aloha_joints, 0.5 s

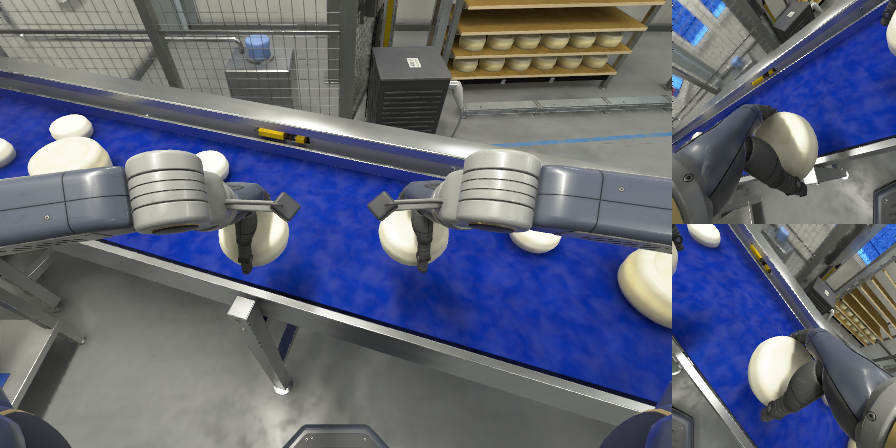R joints 49 95 -90 124 61 -76 75, 429 -128 204, -3 0 -100, 100 9 -3, 96, tips 15 -14 122, 21 114 120, 5 108 125, -12 102 122, -28 101 104. L joints 50 96 -90 124 61 -76 75, 426 131 204, -4 0 -100, -100 9 4, 96, tips 15 12 122, 21 -113 120, 5 -110 124, -12 -106 122, -28 -103 103. Torso joints 583. Base. Head 0 52. Camera 110 0 638, 62 0 -79, 0 -100 0
[0.866, 1.670, -1.563, 2.171, 1.070, -1.327, 1.305, 1.00, 0.015, 0.012, 0.122, 0.021, -0.113, 0.120, 0.005, -0.110, 0.124, -0.012, -0.106, 0.122, -0.028, -0.103, 0.103, 0.849, 1.666, -1.564, 2.162, 1.059, -1.330, 1.307, 1.00, 0.015, -0.014, 0.122, 0.021, 0.114, 0.120, 0.005, 0.108, 0.125, -0.012, 0.102, 0.122, -0.028, 0.101, 0.104, 0.583, 0.000, 0.000, 0.000, -0.001, 0.900]

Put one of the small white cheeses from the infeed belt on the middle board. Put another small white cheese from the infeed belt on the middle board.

[0.877, 1.669, -1.559, 2.168, 1.075, -1.320, 1.293, 0.98, 0.011, -0.006, 0.125, 0.020, -0.086, 0.127, 0.004, -0.096, 0.126, -0.011, -0.099, 0.123, -0.028, -0.103, 0.103, 0.834, 1.670, -1.561, 2.156, 1.063, -1.338, 1.313, 0.98, 0.010, 0.005, 0.124, 0.020, 0.086, 0.128, 0.005, 0.092, 0.126, -0.011, 0.097, 0.123, -0.028, 0.101, 0.104, 0.584, 0.013, 0.035, 0.062, 0.002, 0.900]
